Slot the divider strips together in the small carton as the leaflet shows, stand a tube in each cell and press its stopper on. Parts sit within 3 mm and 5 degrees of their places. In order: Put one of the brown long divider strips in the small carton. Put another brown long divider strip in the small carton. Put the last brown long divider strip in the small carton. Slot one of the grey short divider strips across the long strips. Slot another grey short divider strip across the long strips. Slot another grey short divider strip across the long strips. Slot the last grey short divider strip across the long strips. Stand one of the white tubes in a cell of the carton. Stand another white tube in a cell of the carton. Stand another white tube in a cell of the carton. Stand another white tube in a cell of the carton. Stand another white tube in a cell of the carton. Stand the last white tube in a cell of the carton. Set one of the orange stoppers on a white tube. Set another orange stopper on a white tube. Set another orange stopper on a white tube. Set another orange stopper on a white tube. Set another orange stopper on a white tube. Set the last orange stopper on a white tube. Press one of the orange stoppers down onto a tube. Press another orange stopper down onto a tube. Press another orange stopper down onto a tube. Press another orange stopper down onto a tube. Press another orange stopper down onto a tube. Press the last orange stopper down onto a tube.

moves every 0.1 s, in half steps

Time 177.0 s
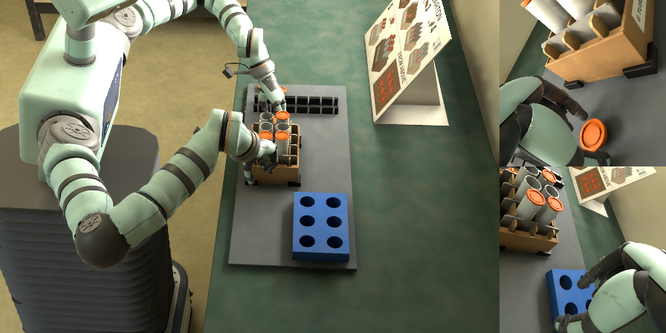C543 R494743504500600500576500565023t513515605i512564605m505537562e428714437 L502779595502600498434503575026t512487604i513435606m505463562e454733680

Li500506500
Lt500496500i500506500
Lt500496500i500506500
Lt500499500i500503499
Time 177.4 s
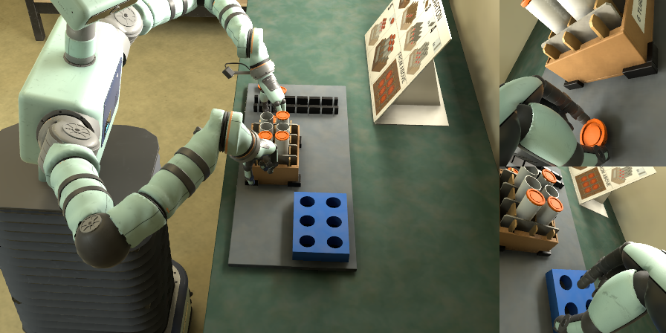C543 R494743504500600500576500565023t513515605i512564605m505537562e428714437 L502779595502600498434503575018t513482605i513441606m505463562e454733680

Lt500496499i500506498m500500499
Lt500494498i501507498m500500497
L498488499t501492499i501507499
L498474499m500500497
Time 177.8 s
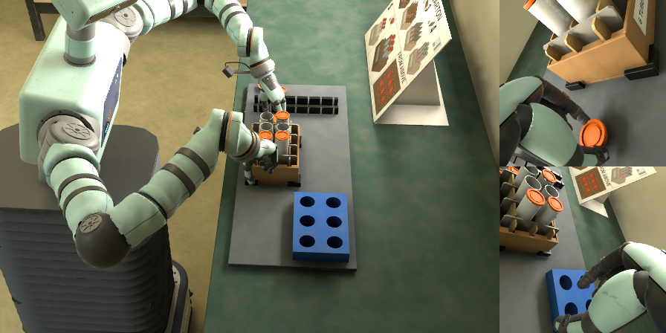C543 R494743504500600500576500565023t513515605i512564605m505537562e428714437 L502778595502600498434503575017t513482604i513442605m505463559e454732680

L497450497m500500497
L497424490t500493499
L495410474
L492408456m500500497
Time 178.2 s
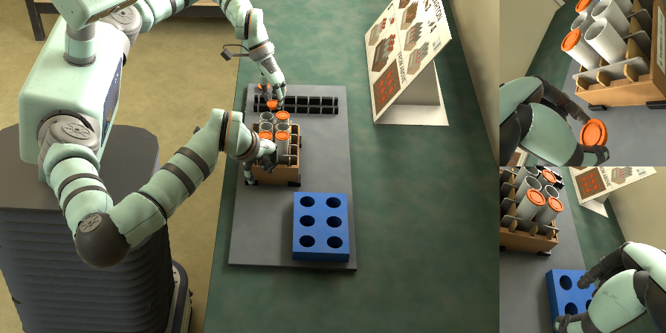C543 R494742505500600499576500565023t513515605i512564605m505537562e428714437 L502761591502600498434503575017t513481605i513441606m505463557e456725678

L489416440
L488428427
L486442420500498500500
L484458414
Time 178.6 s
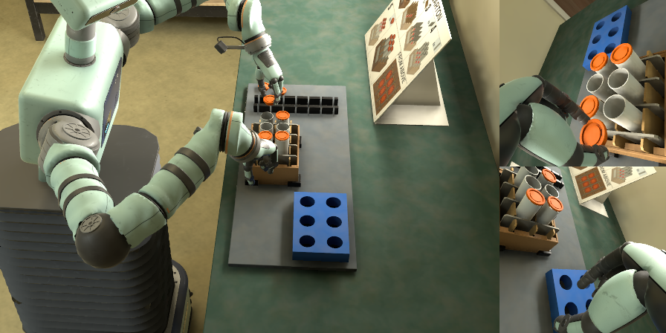C543 R494743504500600499576500565023t513515605i512564605m505537562e428714437 L499747574502600498433502575017t513481605i513441606m505463554e466717666

L488480433
L493508467
L497518492
L497510503
